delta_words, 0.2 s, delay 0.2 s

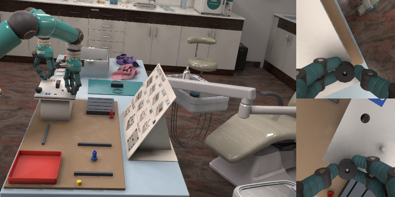R -266 568 1458, 0 100 0, -60 0 80, 16, tips 0 -17 145, 12 17 146, -12 16 147. L -429 568 1611, 0 100 0, -92 0 38, 16, tips 0 18 145, 12 -14 146, -12 -17 146. Base. Camera 720, 4 37 93, 99 -10 0

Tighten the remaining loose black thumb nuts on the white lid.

R right 1 tipaway 0 open 4t500497500i500503500m500502500 L left 1 away 2 open 3t500502500i500497500m500497500
